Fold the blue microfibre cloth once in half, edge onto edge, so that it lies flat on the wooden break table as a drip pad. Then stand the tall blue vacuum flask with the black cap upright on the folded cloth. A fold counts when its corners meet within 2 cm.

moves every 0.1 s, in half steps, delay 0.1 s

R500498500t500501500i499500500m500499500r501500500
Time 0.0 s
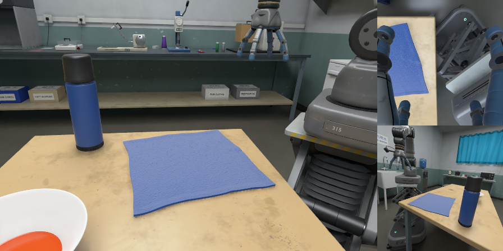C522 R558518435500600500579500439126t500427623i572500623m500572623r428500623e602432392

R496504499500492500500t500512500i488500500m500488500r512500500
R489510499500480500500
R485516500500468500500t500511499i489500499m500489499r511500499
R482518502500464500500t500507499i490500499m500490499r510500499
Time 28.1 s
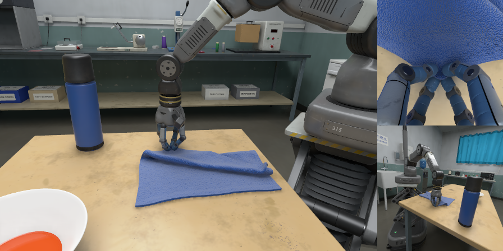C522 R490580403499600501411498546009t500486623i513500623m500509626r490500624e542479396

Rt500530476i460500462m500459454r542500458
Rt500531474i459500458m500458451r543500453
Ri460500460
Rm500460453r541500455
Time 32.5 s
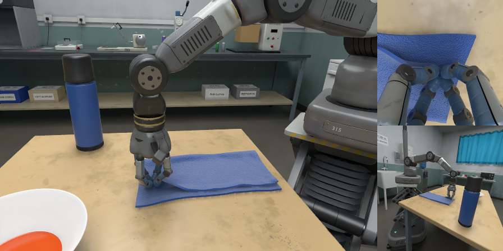C522 R483576355499600501411499546005t500488622i511500621m500507623r493500622e542486370

R503494501t500486502i515500502m500519500r481500501
R501490502t500486502i516500502m500519500r480500501
R501484502t500493501i509500502m500512501r488500501
R503470501t500499500i503500501m500503501r497500501
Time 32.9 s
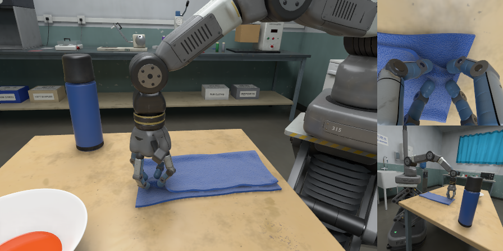C522 R483575355499600501411499546035t500475623i524500623m500524623r476500623e542484370

R504454499i499500501m500499501
R516440484i498500500r502500500
R530432470
R537428463
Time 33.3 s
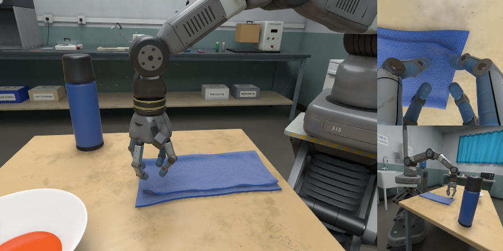C522 R487563352499600501411499546036t500475623i525500624m500524623r476500623e545475369

R534432466
R521460481
R508484493
hold
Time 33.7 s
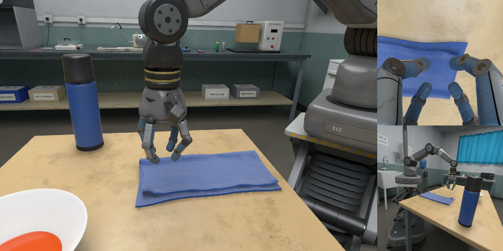C522 R491554347499600501411499546035t500475623i524500623m500524623r476500623e550467367

hold
hold
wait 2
R501498504
hold
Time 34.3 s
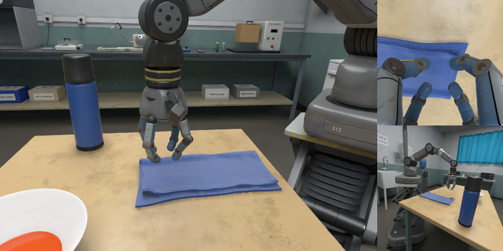C522 R491554347499600501411499546035t500475623i524500623m500524623r476500623e550467367

R501498502
hold
hold
R499512509499500503500t500512500i489500500m500489500r511500500
R493528519t500509497i487500495m500487495r511500496
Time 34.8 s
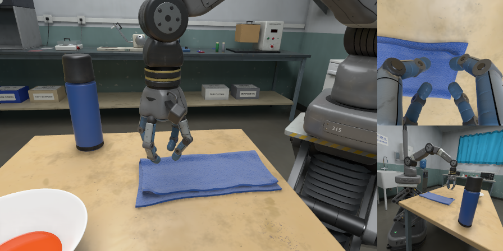C522 R491555348499600500411499546032t500477623i523500624m500523624r477500623e550467368

R489540526497500505500t500504500i495500500m500495500r503500500
R487548531498500507500t500504500i495500500m500495500r504500500
R485552534498500507500t500502501i499500502m500499502r501500502
R487554531498500507500t500504501i497500501
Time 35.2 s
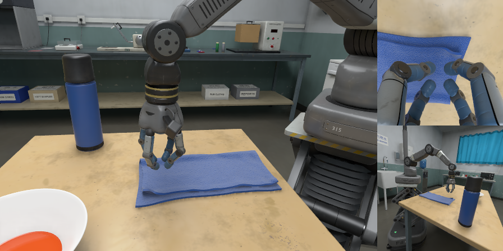C522 R488567355494600499411496546015t500485623i514500623m500514623r484500623e546472370

R488550523t500505498i492500497m500492497r507500497
R492546513499500504500t500516491i477500486m500477486r522500487
R494538506t500500501i501500500m500500501r501500500
R496526499t500496502i505500503m500505503r496500503
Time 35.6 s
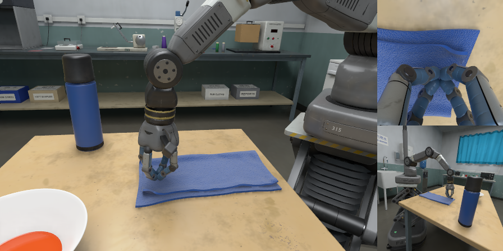C522 R486576357492600498411494546001t500492620i507500620m500507620r493500619e543478371

R496516493
R494510487
R490506482
R488502481i501500500m500501500
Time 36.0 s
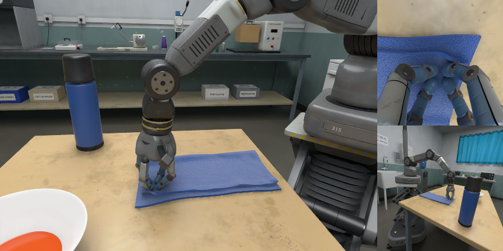C522 R484579354492600498411494546011t500487623i512500623m500512623r487500623e542483370

R490502480
R490502482
R491502486
R493502490i502500500
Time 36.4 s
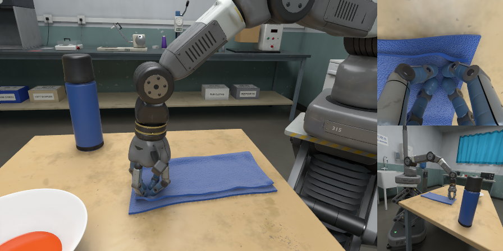C522 R481579350492600499411494546011t500488623i512500623m500512623r487500623e542487368

R496502495t500499501m500502501
Ri502500501
hold
Ri502500501r499500501
R500500500
R500486500
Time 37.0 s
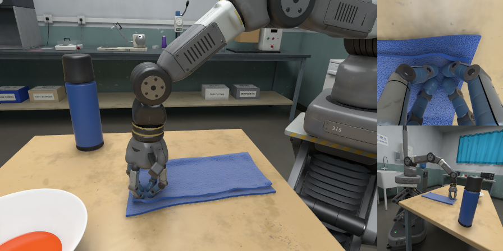C522 R481579350492600498411494546011t500488623i513500623m500512623r487500623e542488368

R499474498
R491472486m500501500
R485478473499500498500i499500500
R486494475m500499500
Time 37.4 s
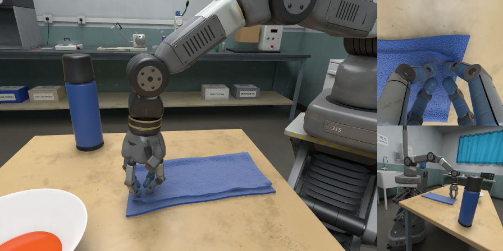C522 R479574346493600498411494546014t500487624i514500623m500514623r487500624e542489366

R489508485
R496516493
R499518496
R499514496
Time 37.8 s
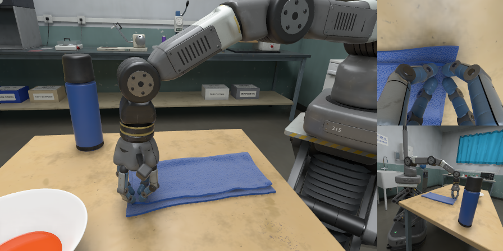C522 R477577344493600498411495546013t500487624i513500623m500513624r487500624e541495365

R499512498
R500506500
R502506499r501500499
Rt500500499m500500499
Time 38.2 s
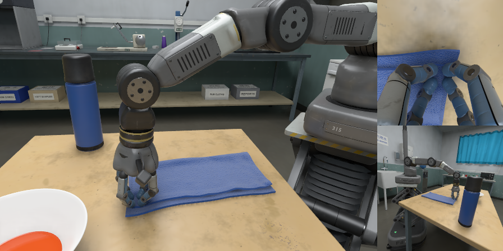C522 R477579343493600498411494546012t500487623i513500623m500513624r487500623e541498365

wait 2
R501502502m500501500
Rt500492501i508500500m500508500r492500500
R501498502t500489501i512500500m500512500r489500500
R501492502t500488501i513500500m500513500r487500500
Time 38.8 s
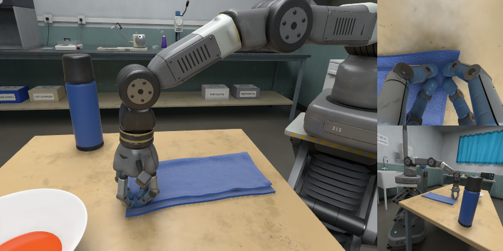C522 R477579343493600498411494546025t500481622i519500623m500519622r482500622e541498365

R503476501t500489501i511500500m500508500r488500501
R503456501i502500500m500501500
R501434502t500501499i497500499m500498499r500500499
R501428502t500516494i479500492m500481492r520500492
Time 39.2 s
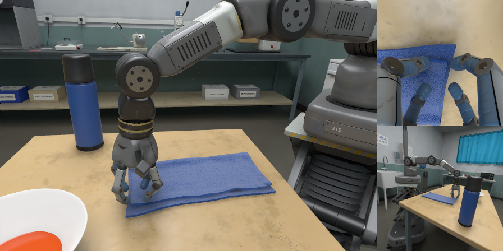C522 R477569343493600498411494546035t500475623i523500622m500523622r475500622e542491365

R503452501t500504500i498500501m500498501r503500501
R503482501t500501501r501500502
Rt500506498i491500496m500491497r509500497
Rt500498501i504500501m500504501r497500501
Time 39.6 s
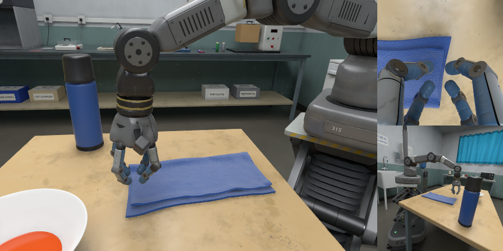C522 R477565343493600498411494546024t500481622i518500622m500518622r481500622e543487366

Rm500504501r497500501
R501502502500492500500
R501508502502482499500i505500502
R503512501502472499500
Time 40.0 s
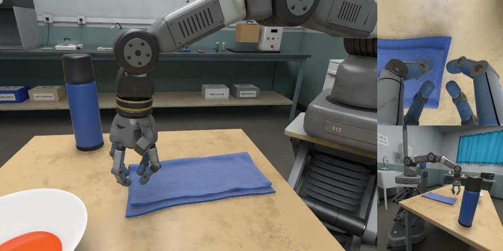C522 R477566343493600498409494540029t500479623i521500623m500521623r479500623e542488366

R503514501502468499500
R503516501502466499500
R501516502502464499500
R501516502502464499500
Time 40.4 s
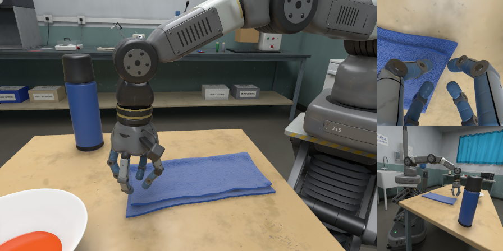C522 R477570344494600498401495512029t500479623i521500623m500521623r479500623e542491366

R503518503502464499500
R503520501502464499500
R503522501502466499500
R501524502503472501500
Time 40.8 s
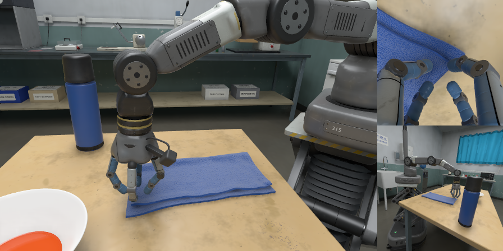C522 R477574344495600498401495489029t500479623i521500623m500521623r479500623e541496365

R501526502501478502500
R503520501500488500500
R503512501
hold
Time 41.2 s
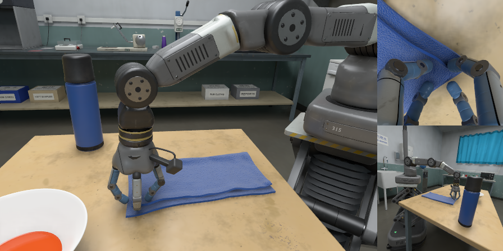C522 R477579344495600499402495479029t500479623i521500623m500521623r479500623e541499365

Rt500499501
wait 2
Rt500504500i495500500m500496500r504500500
Rt500505500
Ri495500500m500496500r504500500
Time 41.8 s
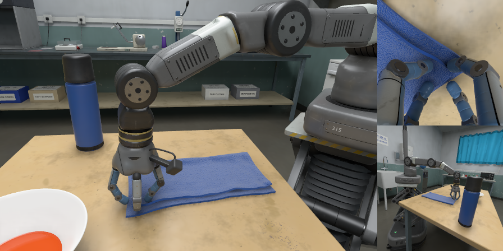C522 R477579344495600499402495479023t500482623i518500623m500519623r481500623e541500365

Rt500505500i495500500m500495500r505500500
Rt500505500i495500500
Rt500505500i494500500m500495500r505500500
Rt500505500i494500500m500495500r505500500
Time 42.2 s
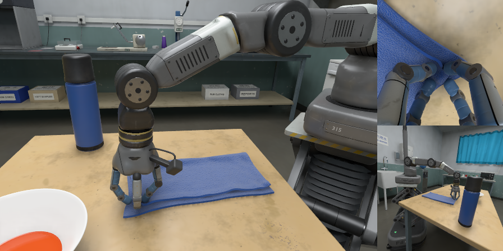C522 R477579344495600499402495479015t500487623i513500624m500515623r485500623e541500365

Rt500505500i494500500m500495500r505500500
Rt500506500i494500500m500494500r506500500
Rt500506499i493500499m500494499r506500499
Ri491500498m500494499r507500499
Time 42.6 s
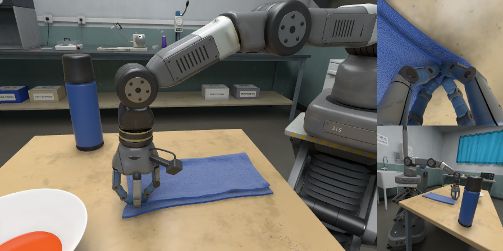C522 R477579344495600499402495479008t500489625i511500625m500511624r487500625e541499365

Rt500502499i491500500m500493499r503500499
R500502500i495500497m500493499
Rm500492500r503500498
Rt500501499i496500496m500491500
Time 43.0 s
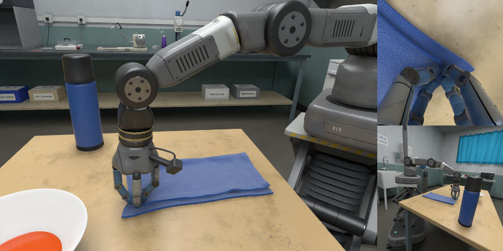C522 R477579344495600499402495479005t500490624i510500625m500508626r486500625e541500365

Rm500490499
Rt500515491i477500486m500478484r522500487
Rt500527481i462500468m500464464r537500471
Rt500535470i456500451m500458445r544500454
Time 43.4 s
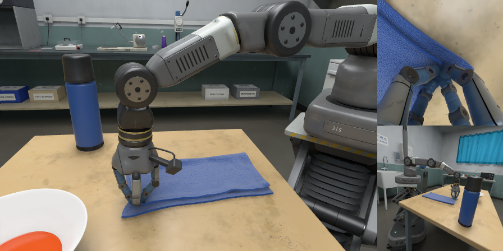C522 R477579344495600499402495479001t500490624i507500624m500505625r489500623e541500365

Rt500533471m500459448r542500456
Ri458500452m500460450
Ri458500453
hold
Rr540500458
Ri459500453
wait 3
R503492501
R504480499500500500500
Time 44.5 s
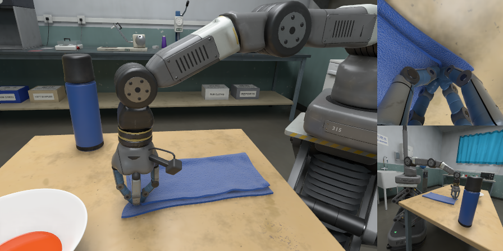C522 R477578344495600498402495479000t500492623i504500623m500504624r492500622e541499365

R506478492i460500454
R504478486499500503500
R503486491
hold
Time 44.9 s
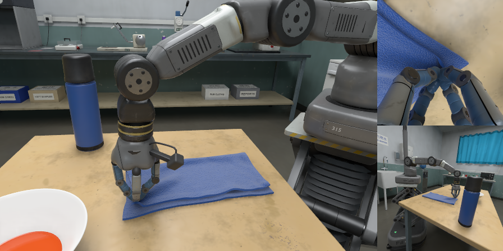C522 R478574341494600498403494478000t500493623i504500623m500504624r492500622e542495364

hold
hold
R500496492499500503500
R497496482497500505500
R496502480497500505500
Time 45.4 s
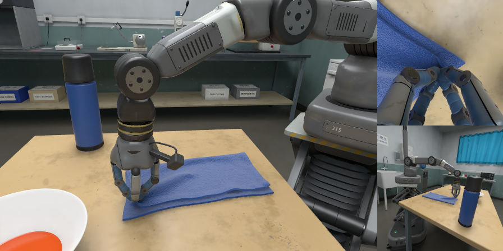C522 R477574339492600497403492479000t500493623i504500623m500504624r492500622e542495364

R497508482497500505500
R498506488497500505500
hold
hold
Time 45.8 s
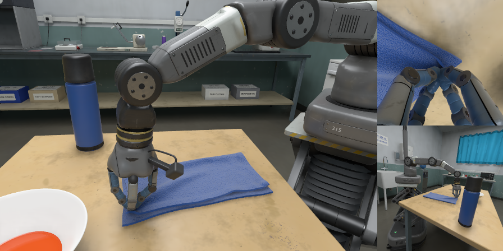C522 R477576337489599496403489479000t500493623i504500623m500504624r492500622e543496362

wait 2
Rt500528476i463500460m500462457r536500464
R501496502t500513489i480500482m500479480r521500484
R501494502t500494499i506500498m500506496r497500498
Rt500487501i516500501m500516499r488500501
R503492501t500486501i518500502m500518500r487500501
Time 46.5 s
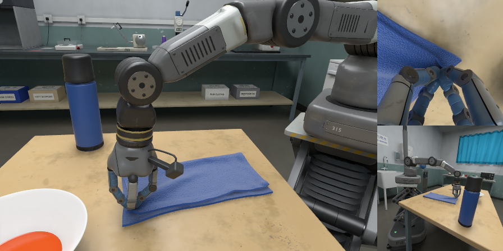C522 R476575337489599496403489479007t500488622i509500621m500509621r489500621e543495363

R503488501500502500500i513500502m500514502r488500502
R502476499500508500500t500496500i506500501m500506501r495500501
R500468500499516498500t500501500
R501474502497526499500
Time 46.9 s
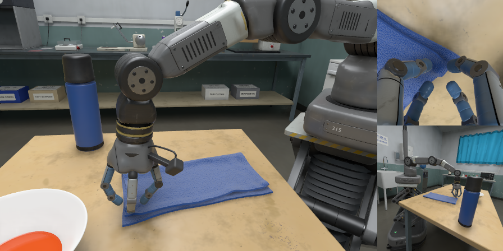C522 R476572336489599496402489483030t500478623i521500623m500521623r478500623e543493362

R503486503497534499500
R503492503497536499500
R503492501497536499500
R501492502497538499500
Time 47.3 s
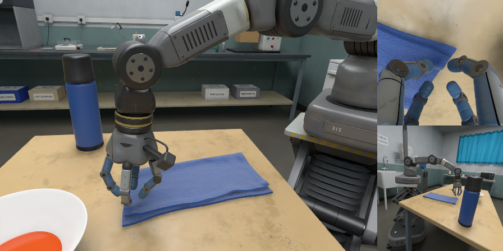C522 R477569337490599497401490507028t500480623i521500623m500521623r479500623e543491362

R501492502497538499500
R503492503497536499500
R503492501496536499500
R501492502496536499500
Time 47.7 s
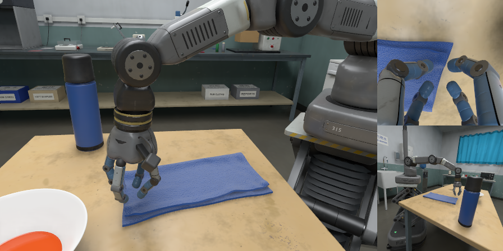C522 R477568337490599498407491535028t500480623i521500623m500521623r479500623e543491362

R501492504497536499500
R503492503497536499500
R503492501497536499500
R503492501497536497500
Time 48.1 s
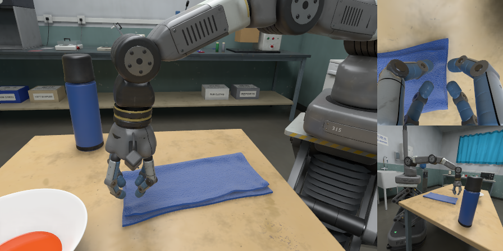C522 R477566337491600498422494562028t500480623i521500623m500521623r479500623e543490362

R501494502495538497500
R501494502496538499500
R503492501497536499500
R503490501497536499500
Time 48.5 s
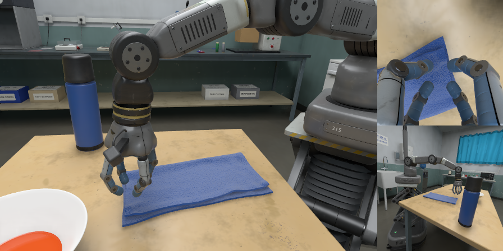C522 R477565337492600498442497581028t500480623i521500623m500521623r479500623e543491363

R501492504497536499500
R501492504497536499500
R503494501497534499500
R503494501498520501500
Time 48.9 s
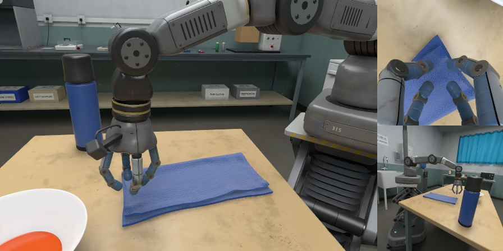C522 R477564338492600498463499593028t500480623i521500623m500521623r479500623e543491363

hold
R501496502500500500500
hold
hold
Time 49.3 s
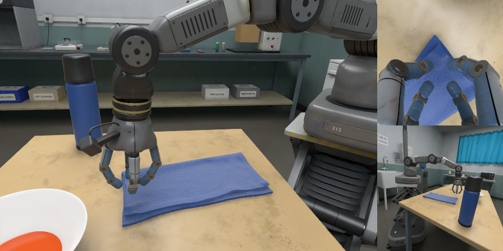C522 R477564338492600498468499595028t500480623i521500623m500521623r479500623e543490363

R495524506499500503500t500505500i495500500m500496500r505500500
R490550509498500507500
R494558506i495500500m500496500r505500500
R499550503499500503500t500504500i494500500m500495500r505500500
